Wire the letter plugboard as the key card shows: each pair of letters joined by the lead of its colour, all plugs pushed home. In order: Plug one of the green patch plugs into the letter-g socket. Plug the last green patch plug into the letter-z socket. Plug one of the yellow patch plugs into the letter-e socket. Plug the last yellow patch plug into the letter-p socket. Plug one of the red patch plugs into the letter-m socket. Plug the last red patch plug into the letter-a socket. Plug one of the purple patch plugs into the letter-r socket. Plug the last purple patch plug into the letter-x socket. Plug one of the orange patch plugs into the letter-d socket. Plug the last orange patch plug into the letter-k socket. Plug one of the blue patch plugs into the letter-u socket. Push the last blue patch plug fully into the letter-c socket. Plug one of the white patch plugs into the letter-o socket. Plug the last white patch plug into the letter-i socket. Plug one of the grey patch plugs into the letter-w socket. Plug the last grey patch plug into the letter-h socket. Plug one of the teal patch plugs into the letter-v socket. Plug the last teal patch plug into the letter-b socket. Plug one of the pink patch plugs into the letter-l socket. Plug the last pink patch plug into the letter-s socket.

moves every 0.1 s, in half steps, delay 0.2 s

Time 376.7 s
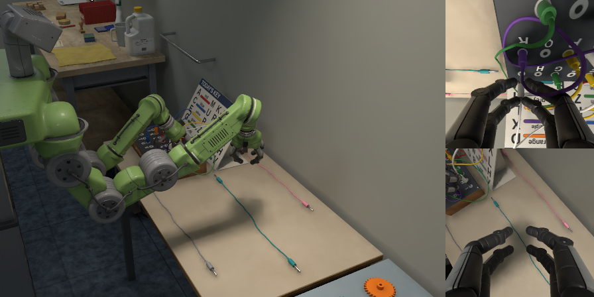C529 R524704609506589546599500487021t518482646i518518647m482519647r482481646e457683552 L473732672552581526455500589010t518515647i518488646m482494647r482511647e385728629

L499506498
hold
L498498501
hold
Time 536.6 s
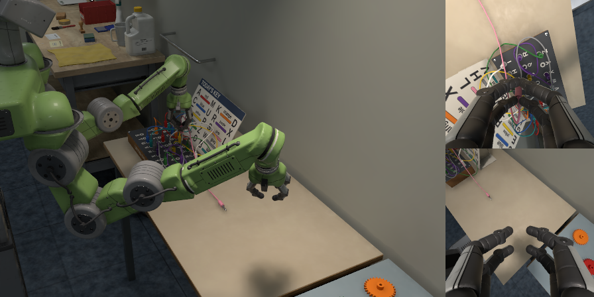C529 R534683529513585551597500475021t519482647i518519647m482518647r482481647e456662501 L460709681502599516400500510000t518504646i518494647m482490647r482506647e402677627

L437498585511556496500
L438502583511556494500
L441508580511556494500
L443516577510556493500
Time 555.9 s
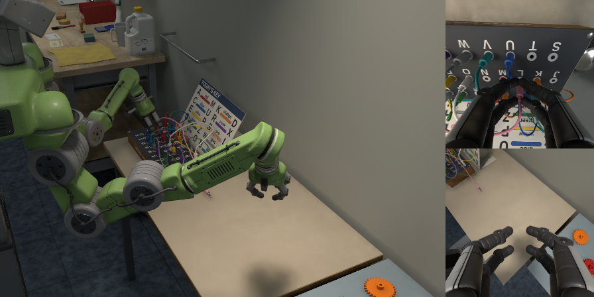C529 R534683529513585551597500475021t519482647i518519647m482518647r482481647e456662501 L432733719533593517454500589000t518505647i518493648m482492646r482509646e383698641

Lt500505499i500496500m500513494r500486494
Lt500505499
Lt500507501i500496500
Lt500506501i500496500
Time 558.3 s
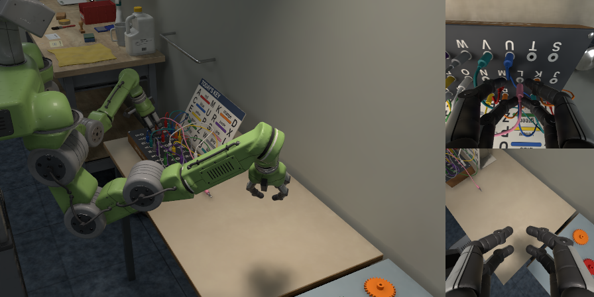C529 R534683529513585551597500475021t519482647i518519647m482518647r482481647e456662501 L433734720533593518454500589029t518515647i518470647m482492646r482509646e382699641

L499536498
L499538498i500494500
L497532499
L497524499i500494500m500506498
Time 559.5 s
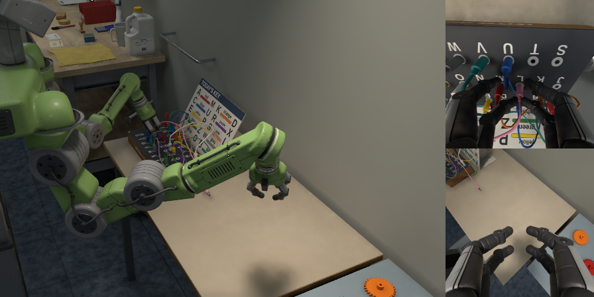C529 R535683529513585551597500475021t519482647i518519647m482518647r482481647e456662501 L433738720533593517454500589038t518515647i518461647m482492646r482509646e382700640

hold
Lt500504499i500521500m500489500r500510500
L497494497t500504500i500528499m500487500r500512500
L497494497i500528498m500486500r500513500
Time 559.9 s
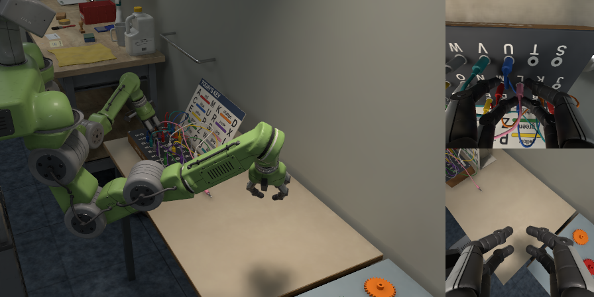C529 R534683529513585551597500475021t519482647i518519647m482518647r482481647e456662501 L432738719533593517454500589031t518517646i518470647m482488646r482513646e382700640

L497494499i500509499m500495500r500504500
Re503498501 L499492498i500499501e503504503
L497482497i500495501m500500501
L496468495r500500501
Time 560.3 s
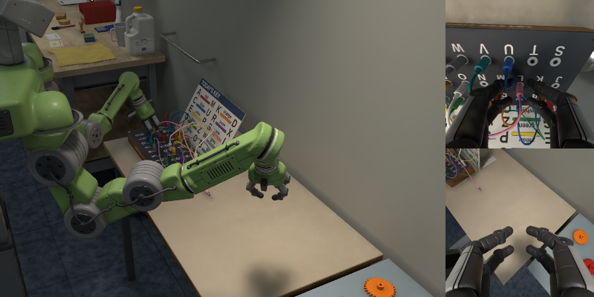C529 R534683529513585551597500475021t519482647i518519647m482518647r482481647e456662501 L432736719533593517454500589017t518519647i518485646m482480646r482520646e382700640

L499446492499498503500i500498500m500501501r500499501
L507430483497494503500m500502500r500499500
L522418470495490506500
L537414457496486508500
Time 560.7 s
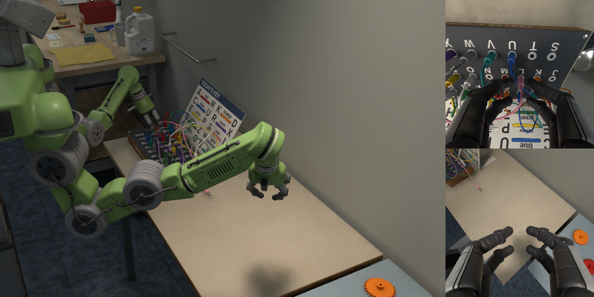C529 R534683529513585551597500475021t519482647i518519647m482518647r482481647e456662501 L433726718532593517452500588021t518519647i518482647m482481647r482519647e383696641

L549422444495480506500
L558438431495474506500
L562454419497470503500
L563466413498466501500
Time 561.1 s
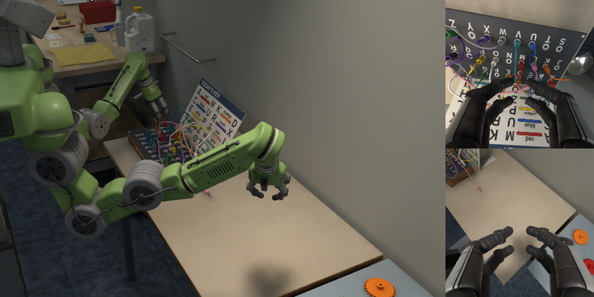C529 R534683529513585551597500475021t519482647i518519647m482518647r482481647e456662501 L442710706525595519440500580021t518519647i518482647m482481647r482519646e390688637

Re503498501 L563480409498464501500e535494453
L563490407498462501500e535496451
L561500407498460501500e531496452
L556506407496460501500
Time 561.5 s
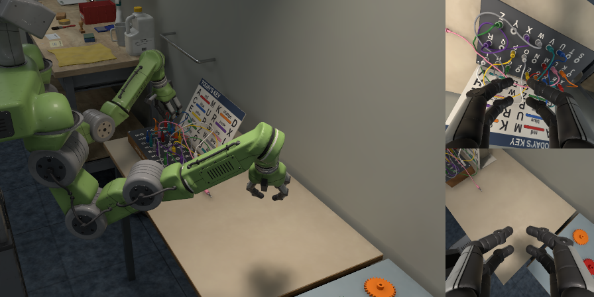C529 R534683529513585551597500475021t519482647i518519647m482518647r482481647e456661501 L456705687519595525420500561021t518519647i518482647m482482647r482519646e397686627

L556514405494458502500
L556518405492456502500
L553524410490454501500
L551528415484452503500
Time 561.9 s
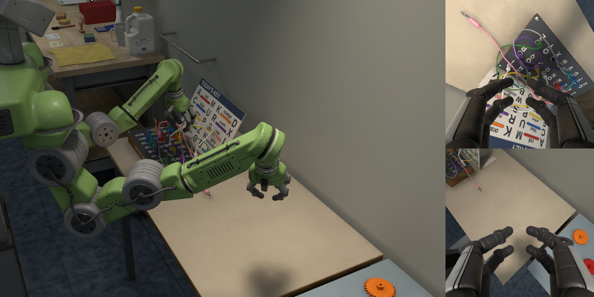C529 R534683529513585551597500475021t519482647i518519647m482518647r482481647e456661501 L468708667509596526406500533021t518519647i518482647m482482647r482519646e403683616

L546534420475452502500
L543534430470454499500
L535538445463458497500
L529538459458462494500
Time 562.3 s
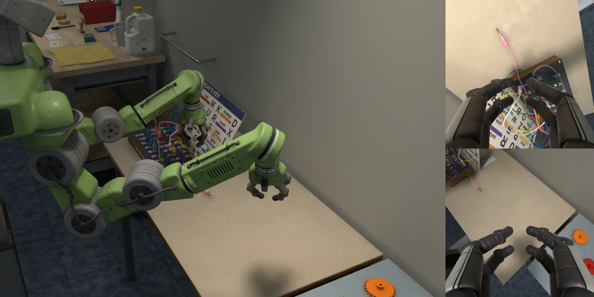C529 R535684529513585551597500475021t519482647i518519647m482518647r482481647e456661501 L479715649500599512400500498021t518519647i518482647m482482647r482519646e411675613

L521540472455468491500e510498532
L515540483451472486500e501510537
L508542493451478484500e492518542
L504542501450482480500
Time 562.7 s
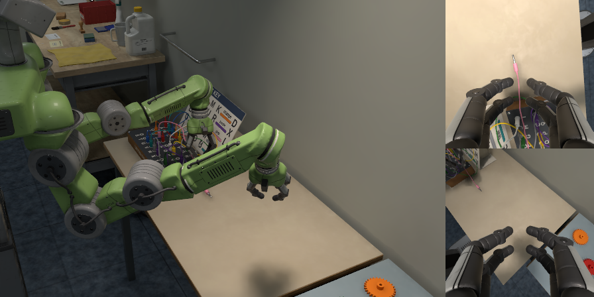C529 R535684529513585551597500475021t519482647i518519647m482518647r482481647e456661501 L485724641505598481404499473021t518519647i518482647m482482647r482519646e413673618

L502544506447484479500
L499544511449488478500
L497542511455492478500
L495538512462494480500
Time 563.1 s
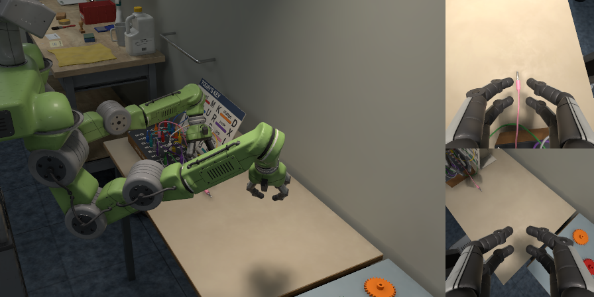C529 R534683529513585551597500475021t519482647i518519647m482518647r482481647e456661501 L487733640520583448407499462021t518519647i518482647m482482647r482519646e411678628

L495530510472498486500
L495520506482498489500
L497508503490498495500
L496502501497500497500
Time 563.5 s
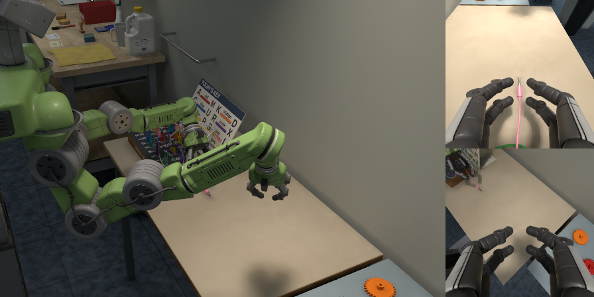C529 R535683529513585551597500475021t519482647i518519647m482518647r482481647e456661501 L487740641529567432408500460021t518519647i518482647m482482647r482519646e411681635

hold
hold
L498512494495494497500e496518499
L501530489490490495500
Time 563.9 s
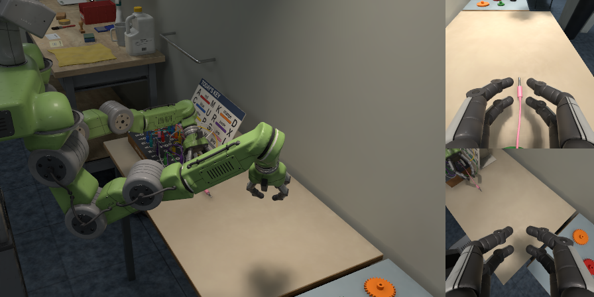C529 R534683529513585551597500475021t519482647i518519647m482518647r482481647e456661501 L487740642530566431408500460021t518519647i518482647m482482647r482519646e411681635

L502542487488492495500
L503540489492494496500
L499534492
L498526492499498498500
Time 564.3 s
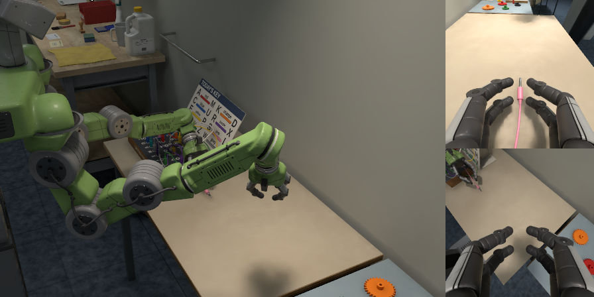C529 R534683529513585551597500475021t519482647i518519647m482518647r482481647e456661501 L488748639536560428411500455021t518519647i518482647m482482647r482519646e410687635

L498518494
L499512496
L500504500500500500500
Lm500499500
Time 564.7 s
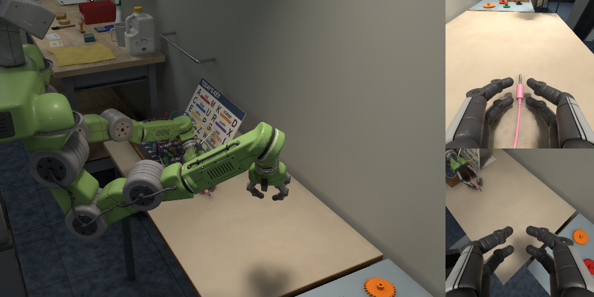C529 R534683529513585551597500475021t519482647i518519647m482518647r482481647e456661501 L488752638537559428411500455021t518519647i518482647m482483646r482519646e410689635

hold
Lm500498500r500499500
Lt500496500i500503500m500502501r500497501
Lt500494500i500505500m500504501r500495501
Lt500494500i500505500r500495500
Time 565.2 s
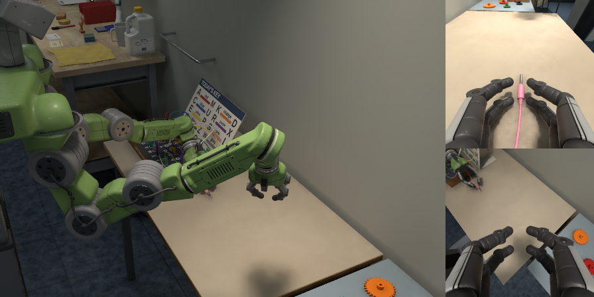C529 R534683529513585551597500475021t519482647i518519647m482518647r482481647e456662501 L488752638537559428411500455020t518518647i518482647m482483646r482519647e411689636

Lt500494500i500506500m500506500r500493500
Lt500494500i500506500m500507499r500492499
Lt500494500i500506500m500507499r500492499
Lt500495500i500506500m500506500r500492499
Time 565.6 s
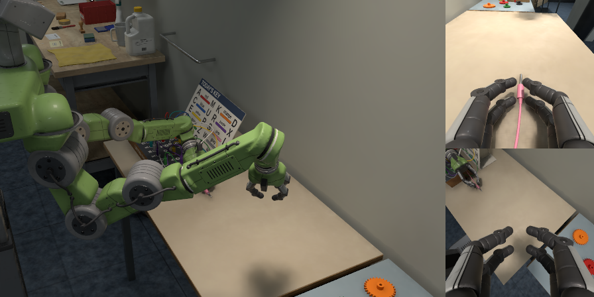C529 R534683529513585551597500475021t519482647i518519647m482518647r482481647e456662501 L488752639537559428411500455005t518509647i518489647m482489647r482516648e411689636

Li500505500m500505500r500492499
Lr500492499
Lt500497499i500504498m500503499r500495498
Lt500492496i500511495m500509495r500488495
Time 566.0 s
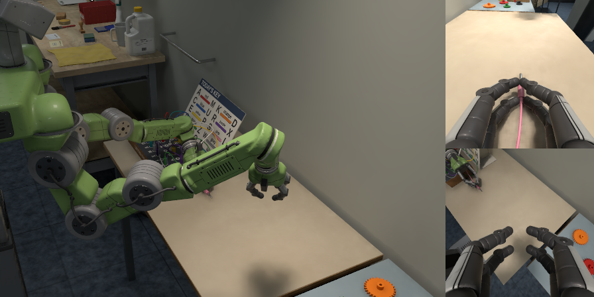C529 R534683529513585551597500475021t519482647i518519647m482518647r482481647e456662501 L488752639537559428411500455000t518506648i518493648m482494647r482513648e411688636

Lt500487494i500518491m500517491r500481491
Lt500483491i500523487m500522488r500475488
hold
hold
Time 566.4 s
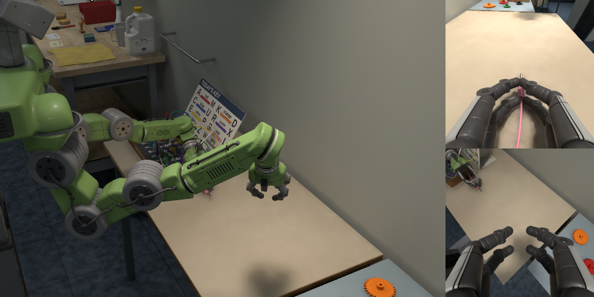C529 R534683529513585551597500475021t519482647i518519647m482518647r482481647e456662501 L488752638537559428411500455000t518504647i518494647m482495646r482512647e411689636

L497490499503500501500
L497474497507500502500e491508486
Re503502501 L497448497513498507500e484506476
L495424497520496510500
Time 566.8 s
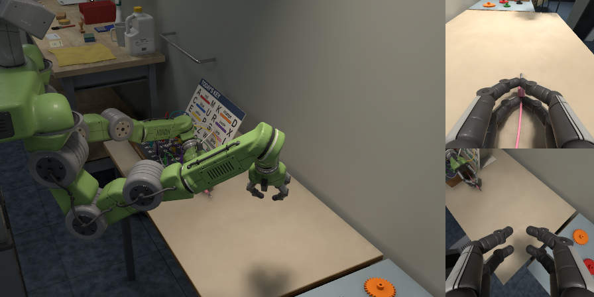C529 R535684529513585551597500475021t519482647i518519647m482518647r482481647e456661501 L488750638536561429411500454000t518504647i518494647m482495647r482511647e409689634

L494400502528496514500
L492388509536494520500
L491388524544494526500
L486398540547498529500
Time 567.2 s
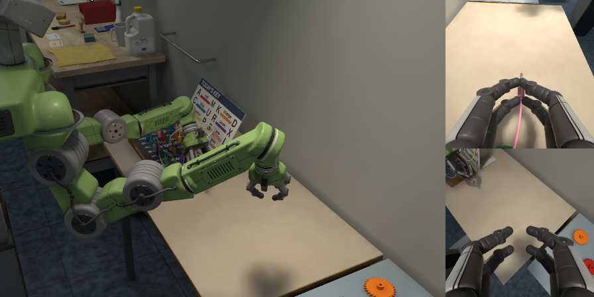C529 R534683529513585551597500475021t519482647i518519647m482518647r482481647e456662501 L487731640532577445413501451000t518504647i518494647m482495647r482511647e406684627

L477412560549504529500
L471424574549510529500
L464438585546518525500
L456452592545524522500
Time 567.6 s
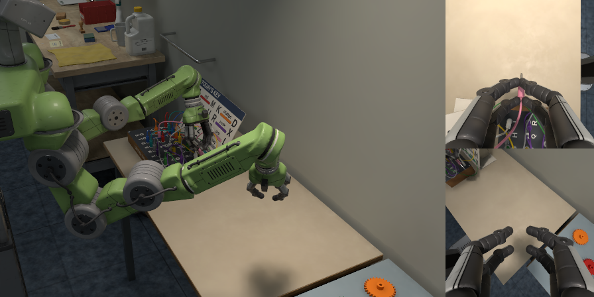C529 R535684529513585551597500475021t519482647i518519647m482518647r482481647e456662501 L483713652514596476412501452000t518504647i518494647m482495647r482511647e411669625

L449464598541530518500
L445472599538536515500
L443482598535540510500
L439488597532544507500e480538515
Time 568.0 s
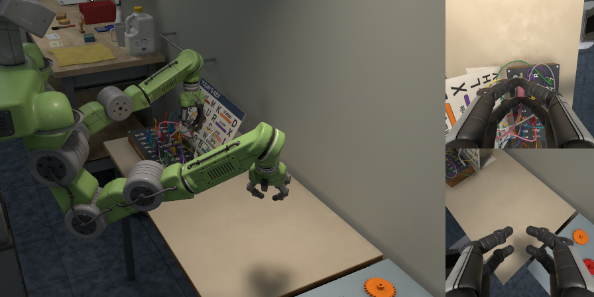C529 R535683529513585551597500475021t519482647i518519647m482518647r482481647e456662501 L473705673499600505404501472000t518504647i518494647m482495647r482511647e413666628

L435492594530546503500
L431496593528550502500
L428500590525552500500
L427502586524552497500
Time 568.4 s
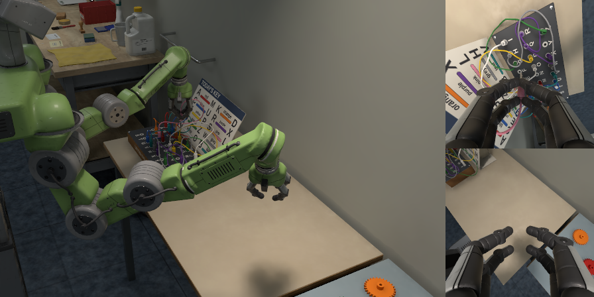C529 R535683529513585551597500475021t519482647i518519647m482518647r482481647e456662501 L460703694503597526400501506000t518504647i518494647m482494647r482511647e406676632

L427504580522554495500
L426506576519556494500
L423508568517556493500
L423512562514556491500
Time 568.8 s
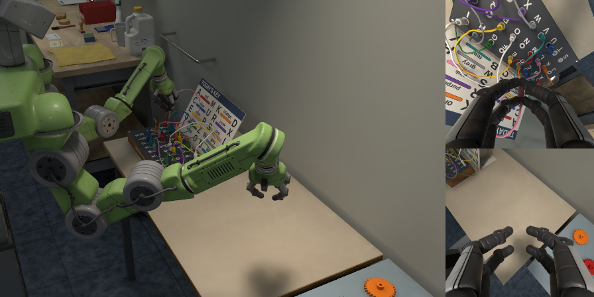C529 R534683529513585551597500475021t519482647i518519647m482518647r482481647e456662501 L445704713519591536411500545000t518504647i518494647m482494647r482511647e394688637

L421514555512556490500
L420518546512556490500
L419526534509556489500
L419532524509554489500
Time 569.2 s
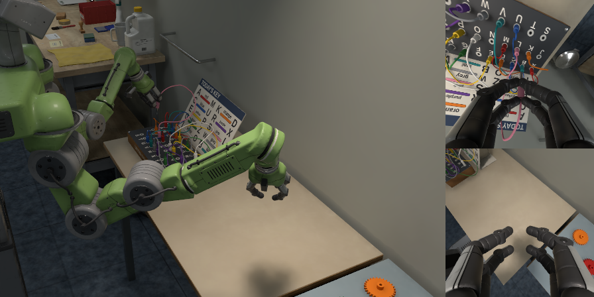C529 R534683529513585551597500475021t519482647i518519647m482518647r482481647e456662501 L429707725540586532437500578000t518504647i518494647m482494647r482511647e381693643

L428542510507544489500
L443548499504534492500
L467546494503520495500
L486534494501508497500
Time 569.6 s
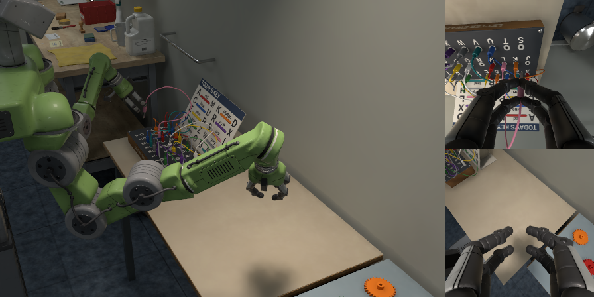C529 R534683529513585551597500475021t519482647i518519647m482518647r482481647e456662501 L414716728555581519467500594000t518504647i518494647m482494647r482510647e370697646

L494518495
hold
L499498498
hold
